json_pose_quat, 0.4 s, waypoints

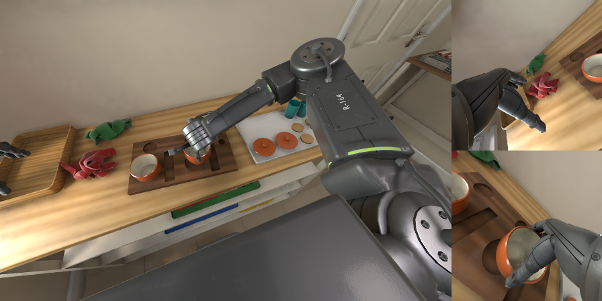R 471 -30 951, -1 2 -100, 100 0 -1, 81, tips 14 -17 100, 18 93 102, 3 90 105, -11 88 103, -24 86 87. L 432 371 1110, 0 0 -100, -100 0 0, 81, tips 13 10 103, 18 -89 104, 3 -90 105, -11 -90 102, -24 -88 86. Base. Head -20 55. Camera 121 -22 1416, 54 -20 -82, -34 -94 0
{"right": {"position": [0.471, -0.030, 0.951], "rotation": [0.011, -0.706, -0.708, -0.003], "gripper": 0.081, "thumb": [0.014, -0.017, 0.100], "index": [0.018, 0.093, 0.102], "middle": [0.003, 0.090, 0.105], "ring": [-0.011, 0.088, 0.103], "little": [-0.024, 0.086, 0.087]}, "left": {"position": [0.432, 0.371, 1.110], "rotation": [0.001, 0.707, -0.707, 0.000], "gripper": 0.081, "thumb": [0.013, 0.010, 0.103], "index": [0.018, -0.089, 0.104], "middle": [0.003, -0.090, 0.105], "ring": [-0.011, -0.090, 0.102], "little": [-0.024, -0.088, 0.086]}, "base": [0.000, 0.000, 0.000], "head": [-0.350, 0.961]}

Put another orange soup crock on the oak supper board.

{"right": {"position": [0.464, -0.003, 0.942], "rotation": [0.012, -0.706, -0.708, -0.004], "gripper": 0.080, "thumb": [0.011, -0.005, 0.103], "index": [0.015, 0.075, 0.107], "middle": [0.004, 0.083, 0.106], "ring": [-0.008, 0.081, 0.105]}, "head": [-0.347, 0.961]}
